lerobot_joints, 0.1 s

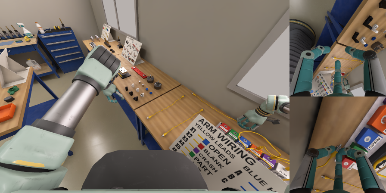R joints 79 68 -113 50 -91 73 15, 424 -668 71, 0 0 -100, -54 84 0, 6, tips 0 -16 146, 6 7 143, -5 7 142. L joints 103 -16 137 78 65 79 -76, 600 192 155, 13 -39 -91, 99 13 8, 45, tips 0 31 146, 26 -15 147, -26 -15 147. Torso joints 499. Base. Head 0 46. Camera 108 -3 685, 69 0 -72, 0 -100 0
{"right_j1.pos": 79.2, "right_j2.pos": 68.1, "right_j3.pos": -113.2, "right_j4.pos": 50.2, "right_j5.pos": -90.8, "right_j6.pos": 72.9, "right_j7.pos": 15.1, "right_grip.pos": 5, "right_thumb_x.pos": 0.0, "right_thumb_y.pos": -15.9, "right_thumb_z.pos": 145.6, "right_index_x.pos": 6.1, "right_index_y.pos": 7.2, "right_index_z.pos": 142.5, "right_middle_x.pos": -4.8, "right_middle_y.pos": 6.7, "right_middle_z.pos": 142.5, "left_j1.pos": 103.0, "left_j2.pos": -16.0, "left_j3.pos": 136.8, "left_j4.pos": 78.5, "left_j5.pos": 64.9, "left_j6.pos": 79.0, "left_j7.pos": -76.4, "left_grip.pos": 32, "left_thumb_x.pos": 0.0, "left_thumb_y.pos": 30.9, "left_thumb_z.pos": 146.3, "left_index_x.pos": 26.5, "left_index_y.pos": -15.2, "left_index_z.pos": 146.6, "left_middle_x.pos": -25.9, "left_middle_y.pos": -15.2, "left_middle_z.pos": 146.8, "t1.pos": 498.5, "forward.pos": 0.0, "left.pos": 0.0, "turn_left.pos": 0.0, "pan.pos": 0.1, "tilt.pos": 45.8}

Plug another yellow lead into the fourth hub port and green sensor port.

{"right_j1.pos": 80.5, "right_j2.pos": 69.0, "right_j3.pos": -113.4, "right_j4.pos": 53.5, "right_j5.pos": -92.2, "right_j6.pos": 72.7, "right_j7.pos": 17.6, "right_grip.pos": 5, "right_thumb_x.pos": 0.0, "right_thumb_y.pos": 5.8, "right_thumb_z.pos": 133.6, "right_index_x.pos": -11.6, "right_index_y.pos": -6.8, "right_index_z.pos": 128.3, "right_middle_x.pos": 13.1, "right_middle_y.pos": -7.4, "right_middle_z.pos": 127.2, "left_j1.pos": 103.0, "left_j2.pos": -16.0, "left_j3.pos": 136.8, "left_j4.pos": 78.5, "left_j5.pos": 64.9, "left_j6.pos": 79.0, "left_j7.pos": -76.4, "left_grip.pos": 32, "left_thumb_x.pos": 0.0, "left_thumb_y.pos": 31.0, "left_thumb_z.pos": 146.3, "left_index_x.pos": 26.5, "left_index_y.pos": -15.3, "left_index_z.pos": 146.5, "left_middle_x.pos": -26.0, "left_middle_y.pos": -15.3, "left_middle_z.pos": 146.7, "t1.pos": 498.5, "forward.pos": 0.1, "left.pos": 0.1, "turn_left.pos": 0.0, "pan.pos": 0.1, "tilt.pos": 45.9}
